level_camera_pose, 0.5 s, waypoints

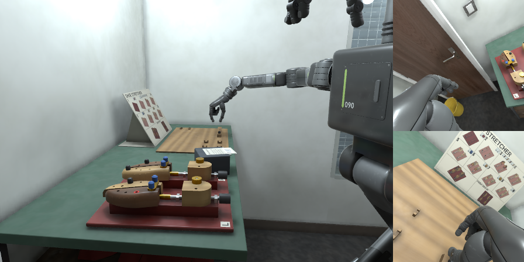R 111 248 1393, 0 100 -1, -100 0 10, 12, tips 15 27 124, 15 66 126, 7 43 74, -10 40 66, -21 39 60. L 199 -85 425, 0 100 0, 97 0 25, 96, tips 15 12 123, 21 -106 124, 4 -106 125, -13 -107 122, -28 -104 102. Base. Camera 361, 0 22 98, 100 0 0
R528562598500600499400500510012t500500500i500500500m500500500r500500500l500500500 L550479356500600500597500525096t500500500i500500500m500500500r500500500l500500500 B500500500

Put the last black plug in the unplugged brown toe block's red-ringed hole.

R532571610501600500400501510012i500501500r500500499l500501500
